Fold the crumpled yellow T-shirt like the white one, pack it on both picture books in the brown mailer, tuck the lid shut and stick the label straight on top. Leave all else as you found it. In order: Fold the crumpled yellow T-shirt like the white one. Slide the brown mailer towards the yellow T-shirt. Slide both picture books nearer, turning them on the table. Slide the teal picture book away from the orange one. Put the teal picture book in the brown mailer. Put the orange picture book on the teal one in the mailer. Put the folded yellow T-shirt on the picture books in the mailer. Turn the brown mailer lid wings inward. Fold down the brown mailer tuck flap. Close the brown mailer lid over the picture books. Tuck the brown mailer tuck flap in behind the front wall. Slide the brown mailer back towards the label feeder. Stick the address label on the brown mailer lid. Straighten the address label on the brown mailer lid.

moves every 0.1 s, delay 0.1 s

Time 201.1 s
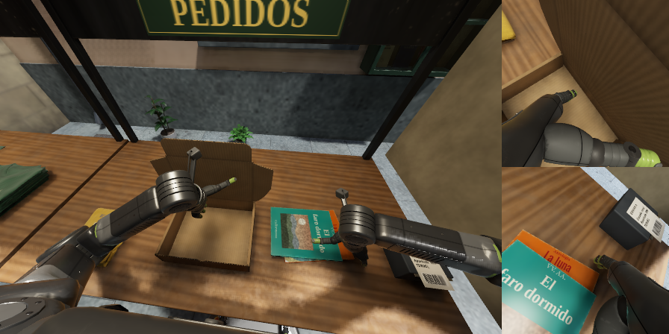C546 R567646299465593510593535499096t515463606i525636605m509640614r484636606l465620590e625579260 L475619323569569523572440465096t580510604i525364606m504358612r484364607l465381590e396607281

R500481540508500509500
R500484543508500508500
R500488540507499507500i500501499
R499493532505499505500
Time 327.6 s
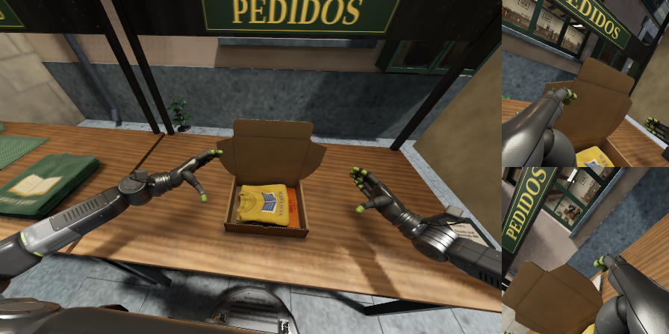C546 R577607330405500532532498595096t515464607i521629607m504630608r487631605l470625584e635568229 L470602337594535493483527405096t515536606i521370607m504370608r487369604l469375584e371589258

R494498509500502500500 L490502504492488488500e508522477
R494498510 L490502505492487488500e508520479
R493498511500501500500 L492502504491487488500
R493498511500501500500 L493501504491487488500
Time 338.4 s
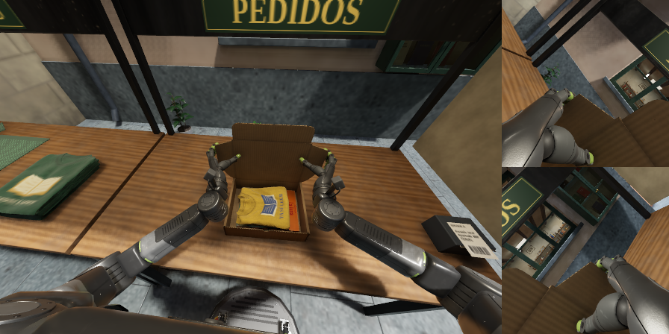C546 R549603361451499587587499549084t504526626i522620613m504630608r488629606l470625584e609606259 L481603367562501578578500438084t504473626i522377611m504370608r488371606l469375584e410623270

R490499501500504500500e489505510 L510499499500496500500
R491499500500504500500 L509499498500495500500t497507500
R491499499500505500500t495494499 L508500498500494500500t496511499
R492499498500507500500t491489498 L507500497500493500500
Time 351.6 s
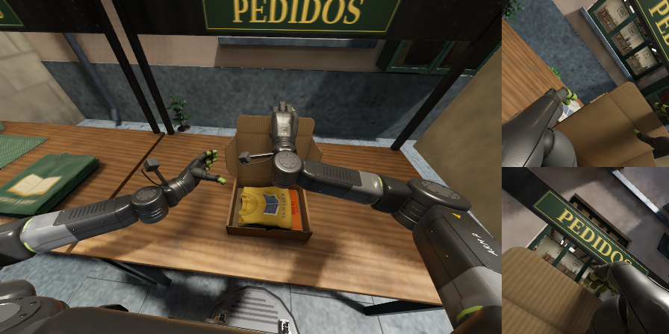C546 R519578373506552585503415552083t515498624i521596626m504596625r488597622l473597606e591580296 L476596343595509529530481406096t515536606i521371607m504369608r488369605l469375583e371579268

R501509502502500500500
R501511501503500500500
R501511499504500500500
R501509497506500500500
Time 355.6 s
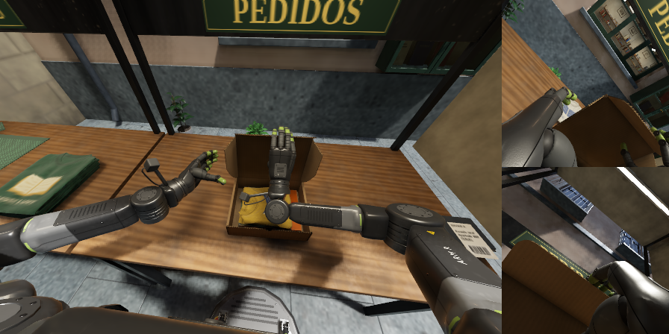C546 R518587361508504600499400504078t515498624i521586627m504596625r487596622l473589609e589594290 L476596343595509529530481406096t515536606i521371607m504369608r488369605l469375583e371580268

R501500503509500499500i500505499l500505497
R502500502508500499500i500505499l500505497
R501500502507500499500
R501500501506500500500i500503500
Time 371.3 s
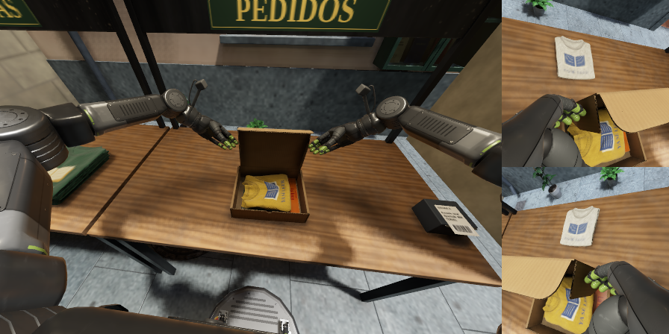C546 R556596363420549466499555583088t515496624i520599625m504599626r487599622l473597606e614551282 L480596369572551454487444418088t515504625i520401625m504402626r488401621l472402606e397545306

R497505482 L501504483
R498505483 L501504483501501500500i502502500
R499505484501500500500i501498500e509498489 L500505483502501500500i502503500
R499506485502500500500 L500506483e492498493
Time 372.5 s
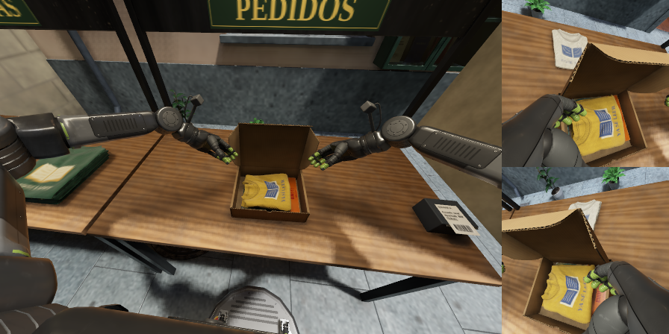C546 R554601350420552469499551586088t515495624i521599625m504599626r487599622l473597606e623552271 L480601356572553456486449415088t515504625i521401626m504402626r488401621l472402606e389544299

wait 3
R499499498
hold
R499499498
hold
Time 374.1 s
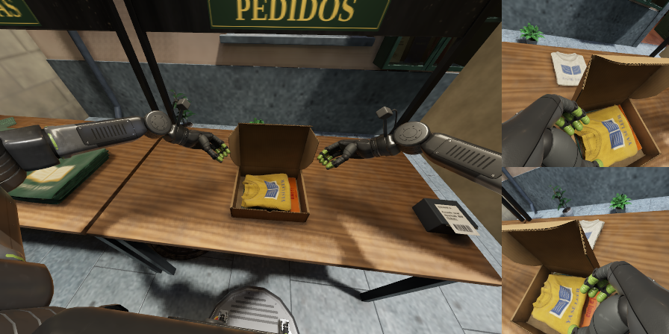C546 R562601352422558476493530595046t515516625i521576625m504578626r488577622l473579609e626555266 L472601360572560464479470407049t515486625i521420626m504423626r488424621l473421609e383549295

R512499513515496500500t500498500i499500500m500499500e499507501 L490498516514504498500t500497500i500504500
R511499513514496500500t500504499i500496500m500496499 L492499516514503498500i500503499
R508498515513496500500t500502500i500499500m500498500l500500499 L495498516514503497500t500491499i500506499m500503499
R506499518511496500500t500506499i500498500m500498499l500500499 L497500517512504497500t500498500i500501500m500501500
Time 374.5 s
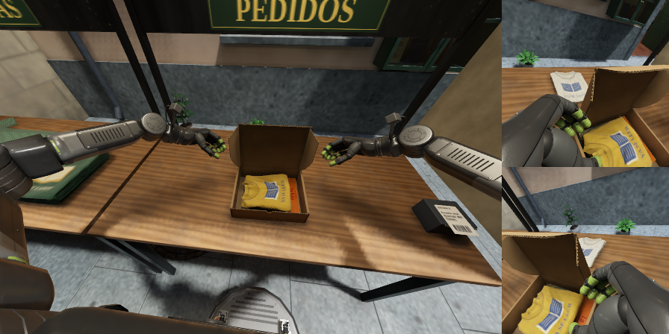C546 R567602358423562483488511599040t515519624i521573625m504575625r488575622l473577610e626559266 L469602367572564472473488404041t515482625i521426625m504426626r488425621l473423609e382554294

R503497524508496501500t500499500i500501500m501500500 L499497523507505498500i500499500
R502496532503495501500t500499500i500501500 L501496530502506499500m500499500
R503495539500494500500m500501500 L502493538500506500500t500501500
R503493543499494500500l500500501 L502493541500506500500
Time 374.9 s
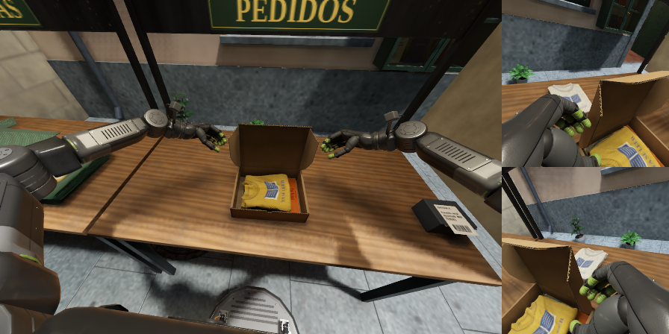C546 R568601368424562484482503598039t515520624i521574625m504574625r488575622l473577609e621563273 L468601377571564472467496406039t515480625i521426625m504426625r488425621l473423609e386559298

R503492539500495500500 L503492537500505500500
R502492530500495500500 L504494530499505500500
R497494517500496500500 L508495518499504500500
R489496507500497500500 L513497507500503500500
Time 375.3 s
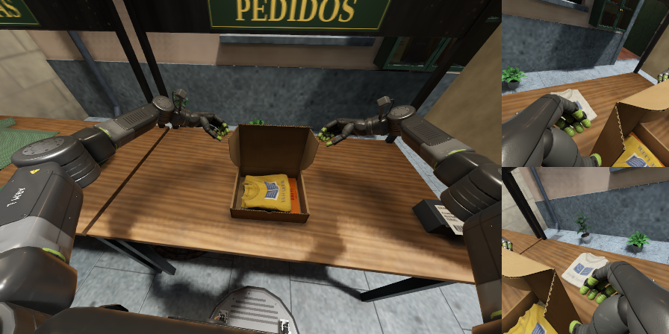C546 R569599381425562478474504597040t515520624i521574625m504574625r488575622l473577610e605564290 L470599389569564466460495409039t515480625i521426625m504426625r488425621l473423609e401562308

R479497501 L522497498
R471497498 L530498493
R469498496501500500500 L532499491501500500500
R473499495 L528499491
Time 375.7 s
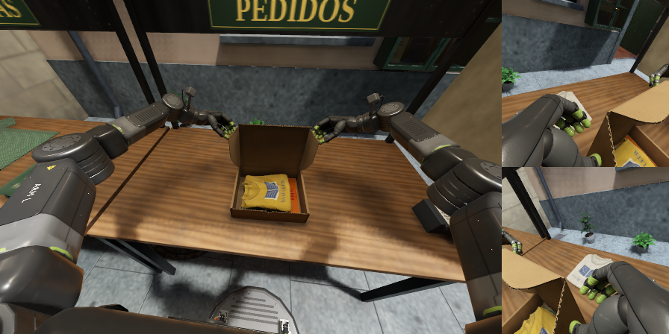C546 R561598383425562476472504596040t515520624i521574625m504574625r488575622l473577610e600564293 L478599389568564465458495409039t515480625i521426625m504426625r488425621l473423609e407562312

R480499495 L520499491501500500500
R485500495501500500500 L514499492501500500500
R491500494502500500500 L508499492502500499500
R495500492504500500500 L504498490504500499500
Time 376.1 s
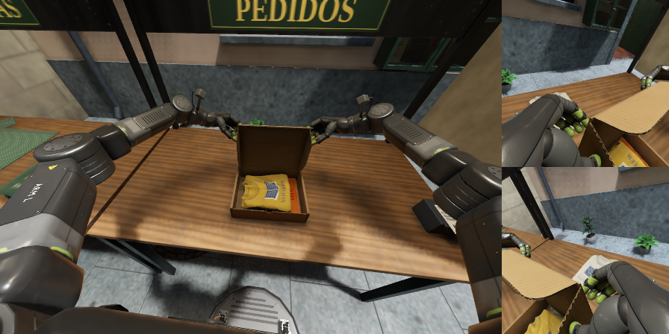C546 R554598381426562477472503596041t515518624i521574625m504574625r488575622l473577610e603565291 L485599387568564465458496410040t514481625i521426625m504426625r488425621l473423609e407562312

R497500488506501499500t501502500 L501499487506500499500
R497500484508501499500 L500499484508499500500t502499499
R496500482509500499500 L500500482508500499500
R496500482509500500500 L499500481509500499500t503500500e481500488
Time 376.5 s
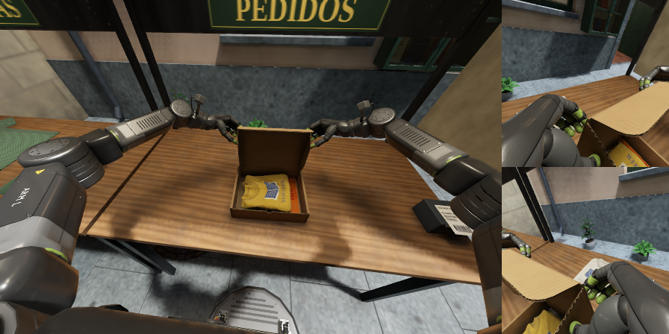C546 R553599377426565482473495596040t515519624i521574625m504574625r488575622l473577610e608566286 L486599383569566471458504409039t514480624i521426625m504426625r488425621l473423609e402563309

R497501482509500500500 L499501482509500499500
R498502482510500499500 L499502482510500499500
R498503482510500499500 L499503482510500499500t503500500
R498503482510500499500 L499503482510500499500
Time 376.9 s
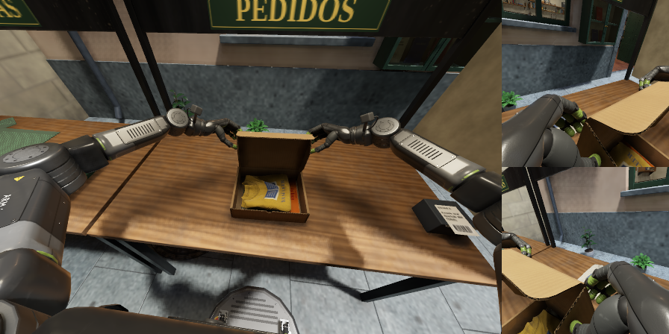C546 R552600371427568490472484595039t515520624i521574625m504574625r488575622l473577610e615568279 L485600377570569479458516411039t515480624i521426625m504426625r488425621l473423609e395563304

R498504482510500500500e512506482 L499504482510500499500
R498504483510500500500e511505483 L499504483510500499500
R498504485509500499500 L498505484509500499500t502500501
R498503487508500499500t502500500 L499504487508500499500
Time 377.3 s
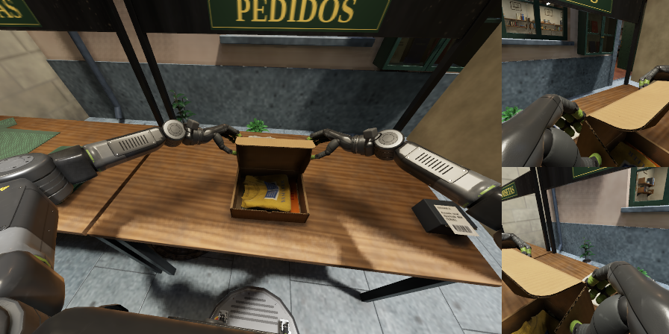C546 R552601366427569499472472592039t515520624i521575625m504574625r488575622l473577610e620570272 L485601371570570488458528414039t516480624i521426625m504426625r488425621l473423609e389566299

R498502489507500500500t502500501 L499503489506500499500
R499503492505500500500i500499500 L500502492505500499500t501500500
L500501494
Rt501499500 L500500497
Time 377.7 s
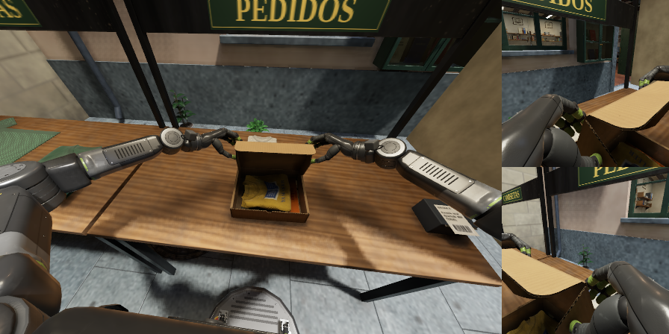C546 R551603363428569505472464589039t515520625i521575625m504574625r488575622l473577610e623572267 L484603368571570494458535416039t516481625i521426625m504426625r488425621l473423609e386568296

Rt501499500 Lt501500500
Ri500499500 Lt500500501
Lt499500500
R499500497501500500500i500499500 L500500497501500500500
R498502493504500500500 L500501494503500500500
R498504488507500499500t501500499 L500504489507500499500
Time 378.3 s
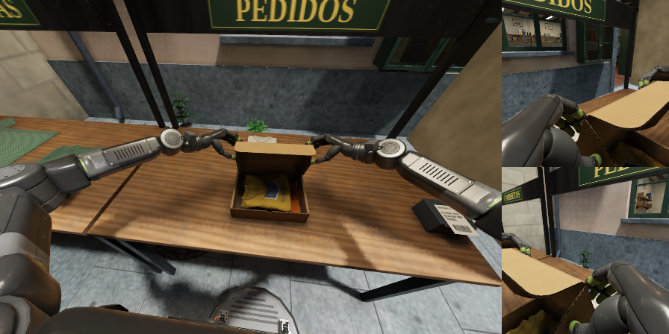C546 R551603363428569505472464589040t515519625i521574625m504574625r488575622l473577610e623573267 L484603368571570494458535416040t515481625i521426625m504426625r488425621l473423609e385568296

R497507484510500499500 L500507485510500499500
R497509481512500499500t500500499i500498500 L499509482512500499500
R496511480513500499500 L499510481513500499500t501499500
R496512481513500499500 L499512481513500498500
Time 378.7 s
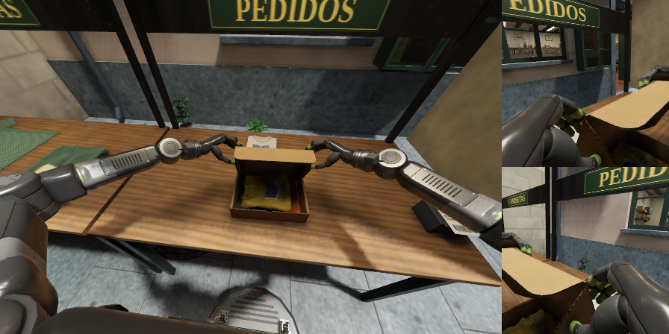C546 R551605358429569513471455584040t515519624i521575625m504574625r488575622l473577610e625577261 L484605364572570502458544421040t515481624i521426625m504426625r488425621l473423609e383572292

R496513481513500499500t501500501 L500513481513500498500
R497514482513499500500r500499500 L500514482513500498500t501498500
R498514483513499499500t501504500i500497499m500499500r500494500l499495500 L500514483513500499500
R497515484513500499500t501507499i500495499m500498500l500494500e490537476 L500514484513500499500
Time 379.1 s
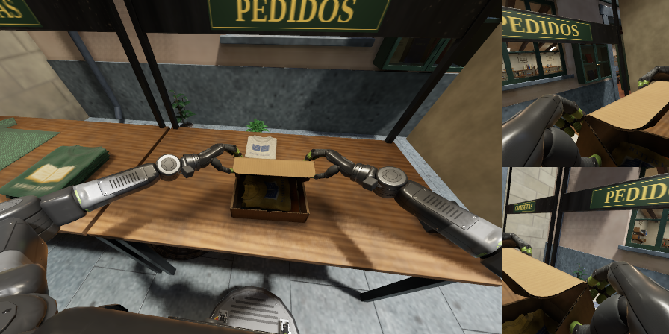C546 R550610352430567525471441576040t514519624i521574626m504574625r488574622l473577610e625585253 L484610358573567513459558430040t515481624i521426625m504426625r488425621l473423609e381583284

R497516484513500499500t501505499i500497499m500499500r500496500e486540475 L500515485514500499500
R498517485513500500500m500499500r500498500l500497500e482541474 L500516486513500498500
R499517486513500499500t501502500i500497500e480538476 L500517487513500498500
R499518487513500499500t501500500i500497500e478535477 L499517489513500498500
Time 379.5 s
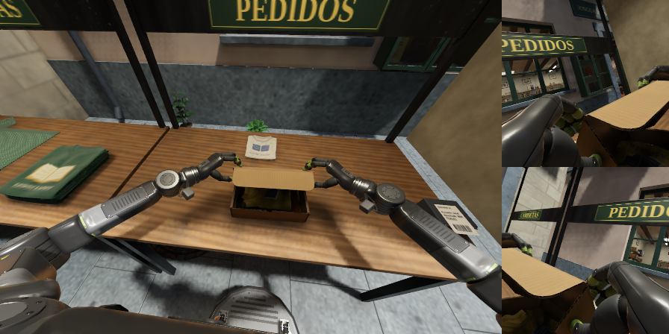C546 R550615347430562535470430565037t515521624i521574625m504573625r488569622l473571610e621599244 L484615352573563525460570441040t515481625i521426625m504426625r488425621l473423609e383599273

R498519488513500499500t501499500i500497500m500501500e476533479 L499519489513500498500
R498519490513500499500i500498500e476529482 L499519490513500498500t501498499
R498518491511500499500e477526485 L500518491511500499500
R499514493509500499500 L499514494509500499500
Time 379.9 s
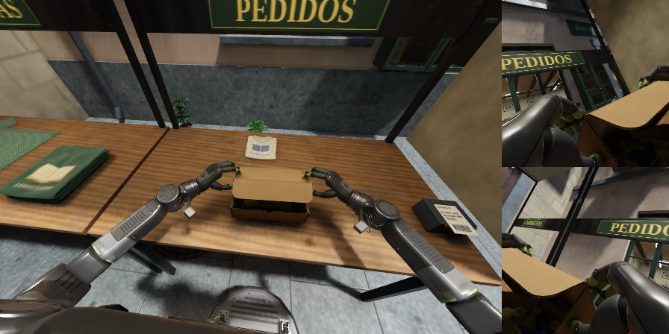C546 R549622343431556546469420552039t514520624i521574625m504573625r488568622l472570610e613611236 L483622349575557535461580453040t515481624i521426625m504426625r488425621l473423609e392616260

R499511496507500500500t501500500 L500510496507500499500t500498500
R499508498505500500500 L500507497505500499500
hold
L501501500
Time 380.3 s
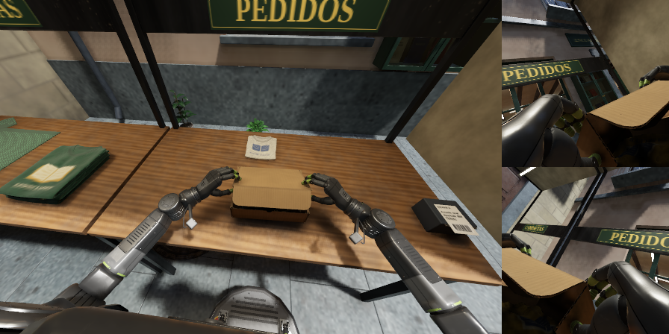C546 R549626341432552551469416543039t514520624i521574625m504574625r488568622l472570610e606617232 L483626347575552541462584462039t515480624i521426625m504426625r488425621l473423609e400623253

hold
hold
hold
Re496503500
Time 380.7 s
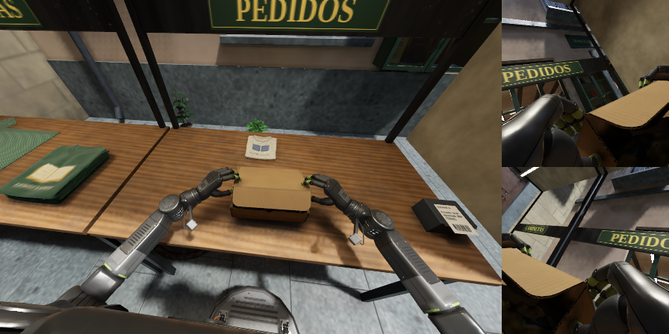C546 R549626341432552552468415543039t514520624i521574625m504574625r488568622l472570610e606618232 L483626347575552541462584462039t515480624i521426625m504426625r488425621l473423609e400623252

Re489508499 Lt501499501
Re480515497
Re474519497
Re470520498
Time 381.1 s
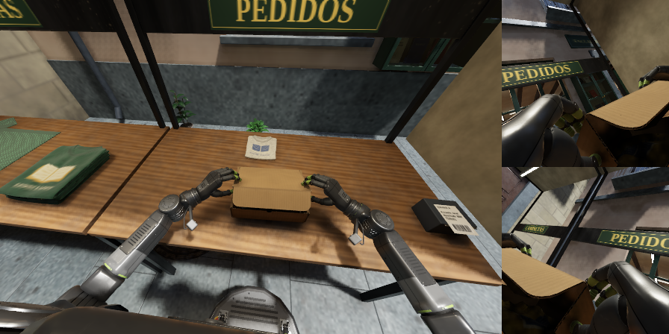C546 R549626341432552552468415543039t515520624i521574625m504574625r488568622l472570610e603620232 L483626347575552541462584462039t515480625i521426625m504426625r488425621l473423609e400623252

Re468519500
Re465519501
R502497499499500499500e475513500 L500500501500500501500
R508492497498502499500 L500499501500501503500
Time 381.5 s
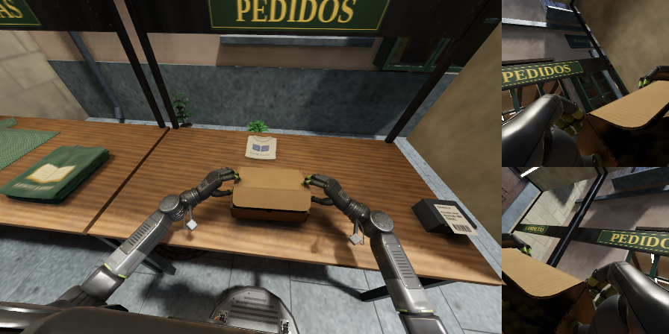C546 R549626341432552552468415543039t515519624i521574625m504574625r488568622l472570610e591627231 L483626347575552541462584462039t515480625i521426625m504426625r488425621l473423609e400623252

R513485494496504498500 L499498502500503505500t501499499
R516480492495506497500i500501500r500506500l500506500 L500497501501504507500
R511476491492507495500 L500498501501504508500t500500499
R504476492490509495500 L500498500501503507500
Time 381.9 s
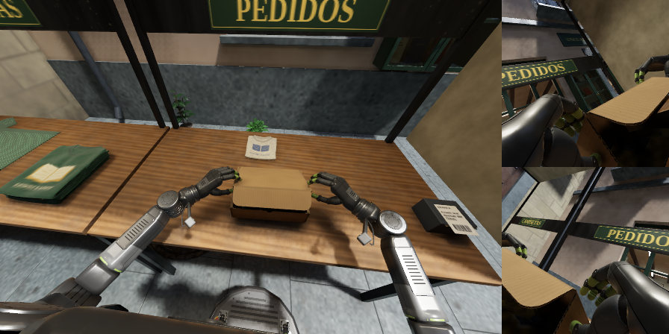C546 R554621339436557552468419549039t515520624i521573625m504574625r488571622l472573610e592627228 L483626347572557539455582464040t515480624i521425625m504426625r488425621l473423609e397620255

R496476492489510494500r500502500 L499499501500502505500i500502500
R493477492490511494500 L499499501500502504500
R490478491490510494500 L499498501500502504500
R489481492490511495500 L499498501500502504500i501503500
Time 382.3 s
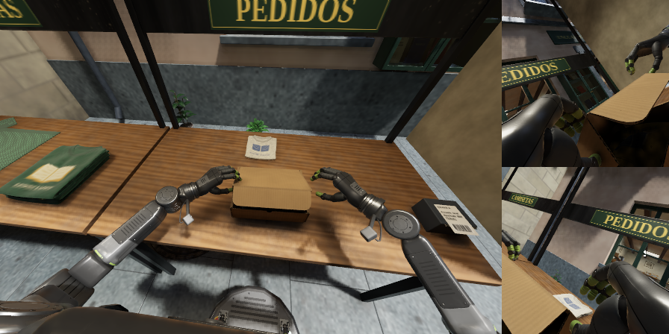C546 R553613335449569551469430564039t515520624i521574625m504574625r488574622l473576610e607616224 L482626347570562537448578466040t515480624i521425625m504426625r488425621l473423609e393616259

R489487494490511495500 L499499500500502503500e492490508
R489492495489512494500 L499499500500502503500t500500501e493491507
R485496495489512493500 L500499500i500503500
R481498495489512493500 L500499500500501502500i500504500
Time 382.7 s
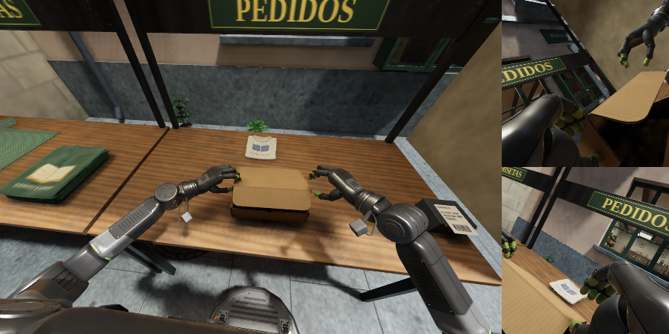C546 R550609333461579547474441577039t515520624i521574625m504574625r488574622l473576610e605619227 L482625347568565535444576467039t515480624i522425626m504426625r488425621l473423609e390613262

R476500495489511494500
R472501496489511494500 L500499500
R470502497489511494500 L501500500500500501500
R469501498489511493500 L501500500501501502500i499504499
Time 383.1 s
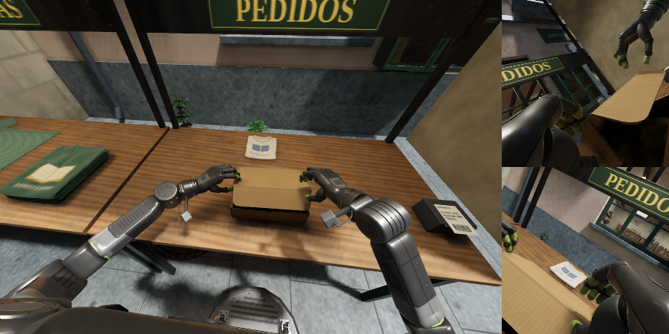C546 R541610330474588540482455587039t515520624i521574625m504574625r488574622l473576610e592626236 L482625347567566535443575468039t515480625i521426626m504426625r488425621l473423609e389612263

R469502499489511493500
R469502501489511493500
R470504504489511494500e464497542 L500499501
R471505507489510494500e473490543 Li500503499
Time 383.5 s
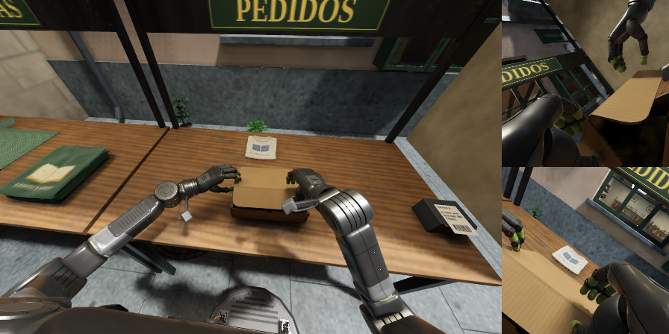C546 R530611330487594530493469595039t515520624i521574625m504574625r488574622l473576610e577629251 L482625347566566535441575469039t515480625i521426625m504426625r488425621l473423609e389611264

R475507509489510494500e481486541
R478507511491509494500e486484537 Li500502499
R483506510493507496500e488486529
R487504508495505497500 Li501501500
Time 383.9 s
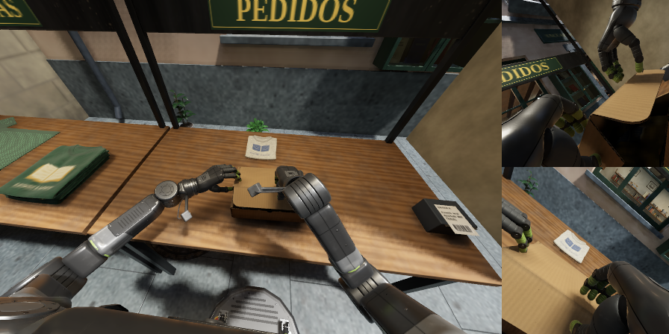C546 R521614333498598519503481598039t515520624i521574625m504574625r488574622l473576610e569625266 L482625347566566534441575469038t515480625i521428625m504426625r488425621l473423609e389611264

R493505504498503498500 Li501500500
R497506500502501499500
R500508496507500500500 Li500500501
R501510494511500499500
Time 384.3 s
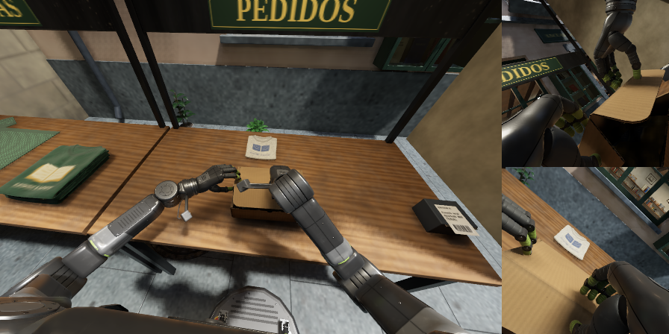C546 R518616334501598517506483598039t515520624i521574625m504574625r488574622l473576610e566623270 L482625347566566534441575469038t515480625i521427625m504426625r488425621l473423609e390611263

R501510494513500499500
R500509495514500499500
R500507497514500499500t500499501
R500506498514500499500e509508476 Li500499499
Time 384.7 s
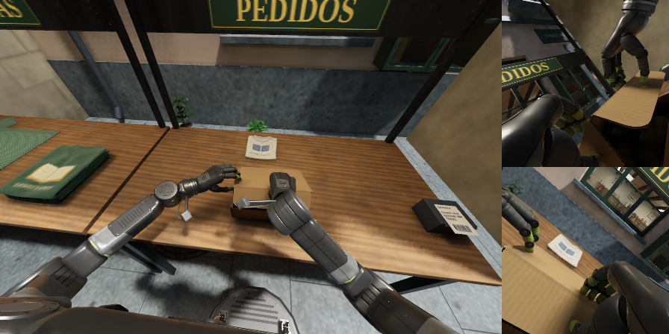C546 R518619333502594534506466594039t515520624i521574625m504574625r488574622l473576610e570627263 L482625347566566534441575469038t515480625i521427626m504426625r488425621l473423609e389611264

R501505498514500499500t500499501
R501505498514500499500 Li500499500
R502505499514500499500
R502506500514500499500
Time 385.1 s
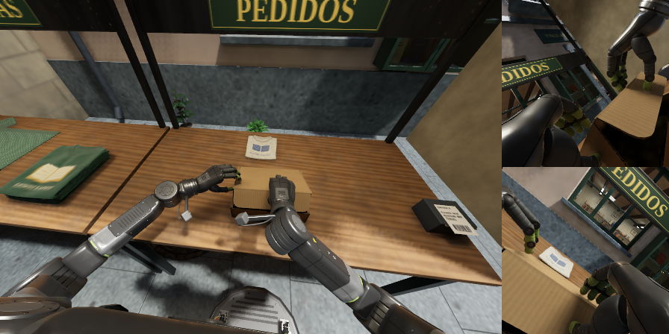C546 R517621333503587550506450586040t515519625i521574625m504574625r488574622l473576610e574629255 L482625347566566535441575469039t515480625i521426625m504426625r488425621l473423609e389611264

R502506501514500499500t500501500
R501506501514500499500
R501505501514500499500
R501505501514500499500t500501499
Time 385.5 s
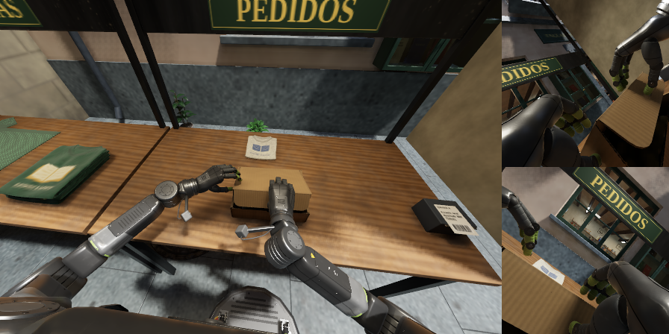C546 R517622333504576565505435576040t515519625i521574625m504574625r488574622l473576610e578630248 L482625347566566535441575469039t515480625i521426626m504426625r488425621l473423609e389611264

R502505502514500499500t500501499e509500491
R502506502514500499500e508499493
R502506503513500499500
R502506502511500499500
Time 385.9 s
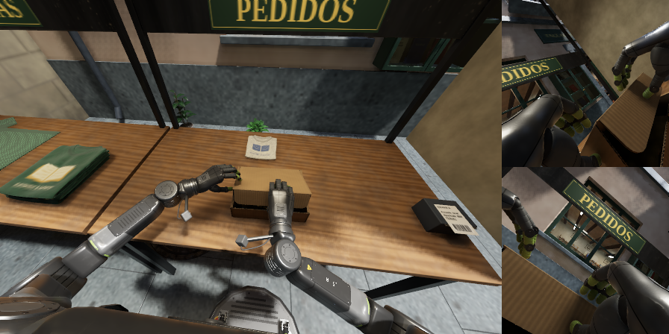C546 R517623334505563577504423563039t515520624i521574625m504574625r488574622l473576610e581630244 L482625347566566535441575469039t515480625i521426626m504426625r488425621l473423609e389611264

R502504503509500499500
R502504503507500499500t500500501
R501503503505500500500
hold
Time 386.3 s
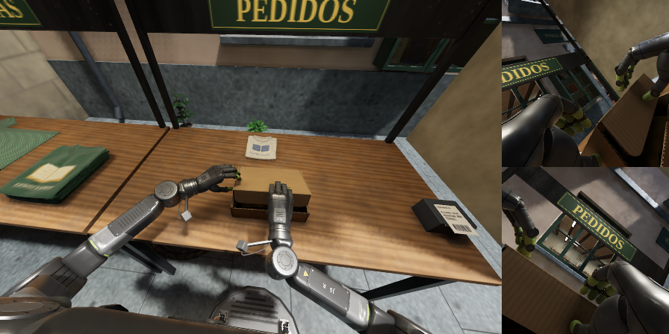C546 R517624334506555584502416555039t515520624i521574625m504574625r488574622l473576610e582630242 L482625348566566535441575469039t515480625i521426626m504426625r488425621l473423609e389611264

R502501503501501500500
Rt501499500
hold
Rt502498500
hold
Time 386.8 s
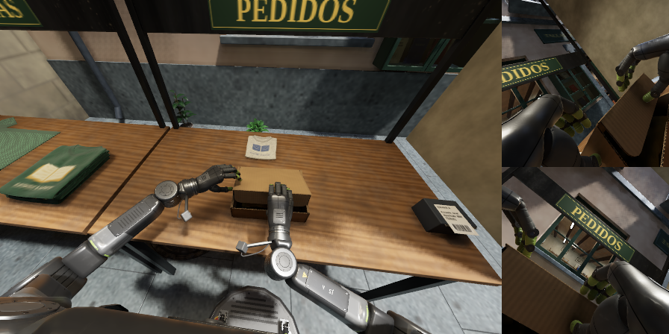C546 R517624334506553584503415553039t515520624i521574625m504574625r488574622l473576610e582630242 L482625347566566535441575469039t515480625i521426626m504426625r488425621l473423609e389611264

L502500501
Rt501499501 L502501502
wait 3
R502502502
R502505502501500500500
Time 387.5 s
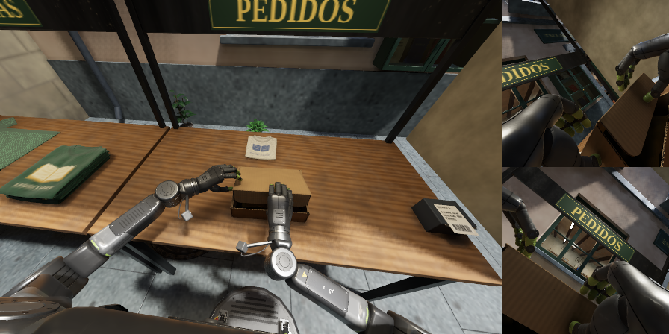C546 R517624334506553584503415553040t515519625i521574625m504574625r488574622l473576610e582630242 L482625348566566535441575469039t515480625i521426626m504426625r488425621l473423609e390611264

R502508501
R502511501502500500500
R502512500503501500500t501500499
R502513500503501500500
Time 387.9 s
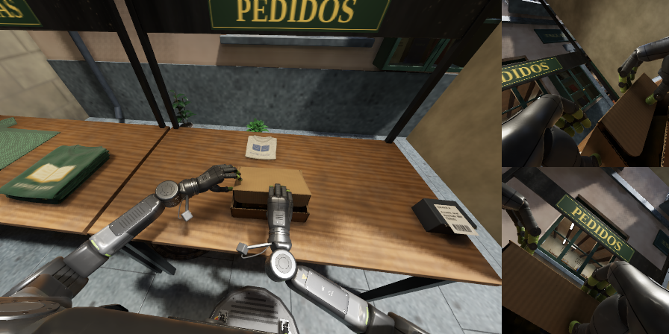C546 R517626334506552585502415552040t515519625i521574625m504574625r488574622l473576610e583630241 L482625348566566535441575469039t515480625i521426626m504426625r488425621l473423609e390611264

R502513500
R502513501502500500500
R501511501502500500500
R501510501502500500500i500499500
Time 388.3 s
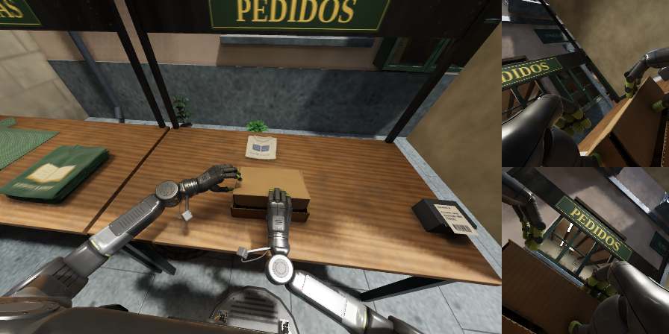C546 R517630333506550587503413550040t516519624i521575625m504574625r488574622l473576610e582630240 L482625348566566535441575469039t515480625i521426626m504426625r488425621l473423609e390611264

R501507501t500501501
R502506502501501500500
R502503502
Rm500500501
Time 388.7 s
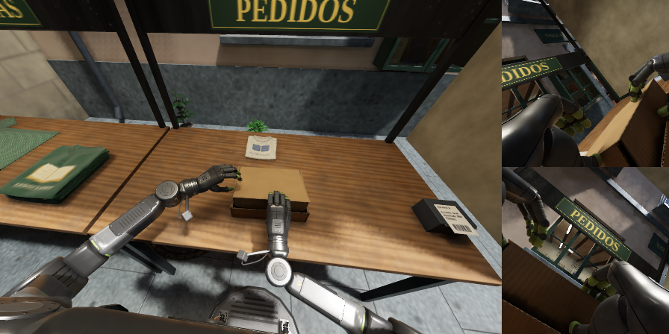C546 R517633332506548588502412548040t515519625i521574625m504574625r488574622l473576610e582631239 L482625348566566535441575469039t515480625i521426626m504426625r488425621l473423609e390611264

Rt500501500
hold
Rm500499500
R502500503499500500500
R502499503496500500500t500501500m500499499 L500500501
R502499502492501501500 L500500502
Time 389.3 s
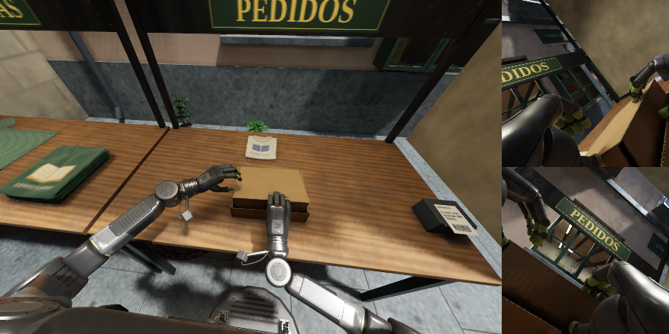C546 R517634332506548587502412548040t515519625i521574625m504575626r488574622l473576610e582631239 L482625348566566535441575469039t515480625i521426626m504426625r488425621l473423609e390611264

R502498501488501501500t500502499 L499501503
R502498501486501502500e499500502 L498501504
R502497501485500501500 L497502504
R502498500485500501500m501498500 L497502504
